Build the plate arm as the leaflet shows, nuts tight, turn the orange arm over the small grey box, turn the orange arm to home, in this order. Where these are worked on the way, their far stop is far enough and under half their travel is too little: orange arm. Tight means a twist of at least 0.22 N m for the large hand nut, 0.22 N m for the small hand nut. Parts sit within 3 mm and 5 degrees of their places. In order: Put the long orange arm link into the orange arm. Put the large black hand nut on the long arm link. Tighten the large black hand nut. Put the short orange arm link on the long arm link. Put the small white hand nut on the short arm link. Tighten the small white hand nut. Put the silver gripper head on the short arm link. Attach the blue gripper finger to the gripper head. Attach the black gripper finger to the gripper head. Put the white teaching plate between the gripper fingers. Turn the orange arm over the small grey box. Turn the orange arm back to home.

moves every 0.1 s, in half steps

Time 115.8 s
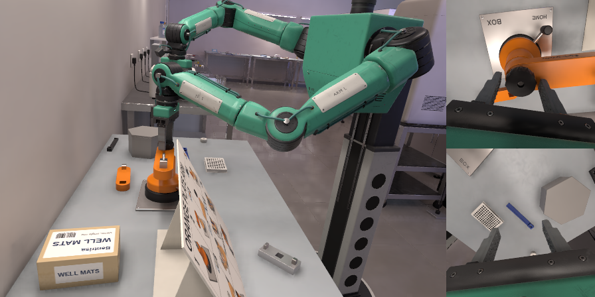C519 R459556554500600500408500539071e503476633 L463584482500600499485499401062e546553448

L503498497501500501495
L501498499500500500495
L503498500500500500495
L503496500500500500495
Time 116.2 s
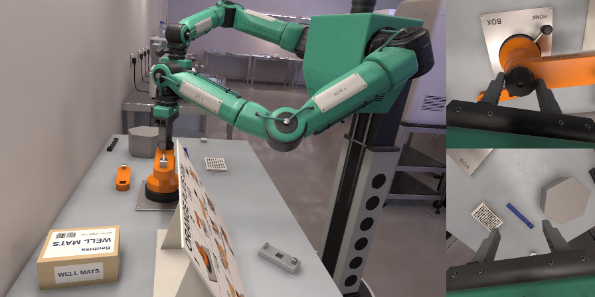C519 R459556554500600500408500539071e503476633 L463584482500600499485499401052e546553448

L504498499500500500495
L503498497500500500495
L503498497500500500495
hold
L504498499500500500495
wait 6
L501498499
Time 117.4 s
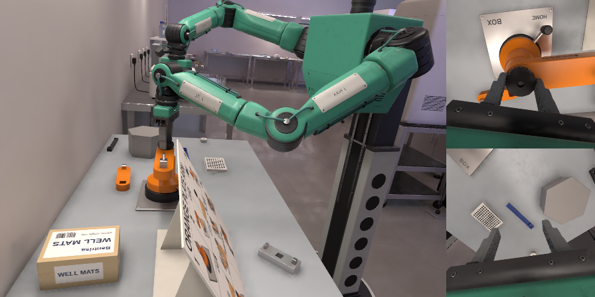C519 R459556554500600500408500539071e503476633 L463584482500600499485499401046e546553448

hold
hold
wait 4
L504498499
hold
